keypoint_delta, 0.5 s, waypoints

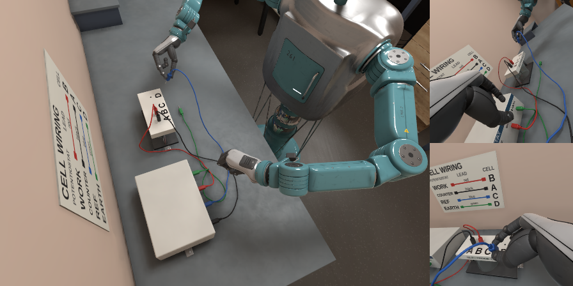R -135 639 647, 17 64 -75, -97 0 -23, 0, tips 15 35 123, 26 55 126, 6 45 63. L 77 665 298, -30 94 16, 83 34 -45, 13, tips 15 -27 125, 15 -66 125, 7 -44 74. Base. Camera 1711, 5 87 50, 100 -6 0

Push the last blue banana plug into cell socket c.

R461536446505453470505453470t507527488i496474486m500500500 L500500500496499502504502498t500500500i500500500m500500500 B500500500
